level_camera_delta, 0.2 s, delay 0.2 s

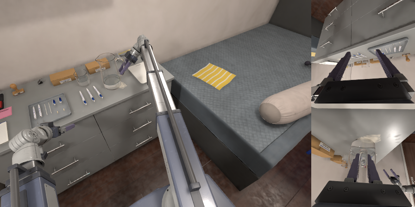R -226 625 845, -64 69 -34, 47 0 -88, 21. L -439 628 418, -8 71 70, -99 0 -11, 80. Camera 712, 0 74 67, 100 0 0

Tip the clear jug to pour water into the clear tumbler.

R499500499500500499529 L500500500
